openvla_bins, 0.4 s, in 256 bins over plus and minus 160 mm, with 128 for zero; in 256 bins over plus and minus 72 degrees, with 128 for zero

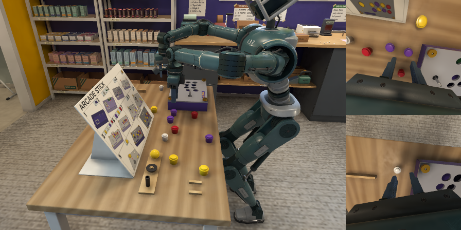R -48 -238 1401, 0 87 49, 97 -11 20, 33. L 8 -79 1105, -1 87 49, 19 -48 86, 38. Base. Camera 572, 0 -87 -49

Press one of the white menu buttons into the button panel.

113 148 134 128 104 114 77 145 162 66 128 103 114 89 128 128 128
